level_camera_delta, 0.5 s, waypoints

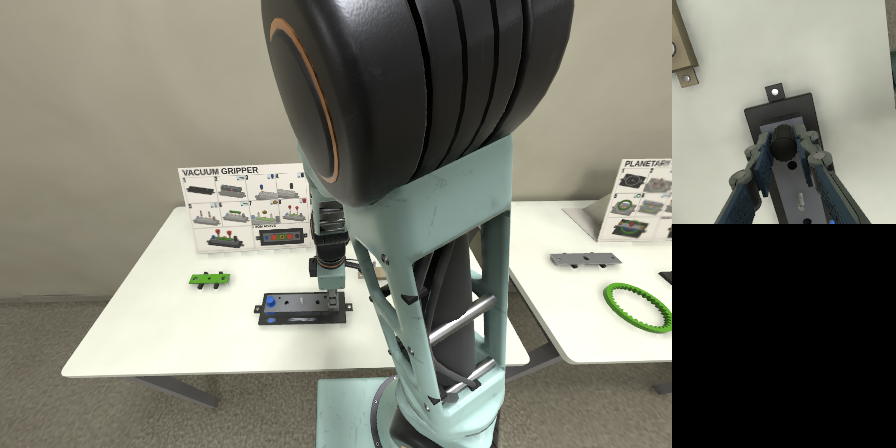R -9 603 310, 1 100 0, 4 0 -100, 25. Base. Camera 675, 0 71 70, 100 0 0

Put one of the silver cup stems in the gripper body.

R500500500500499500514
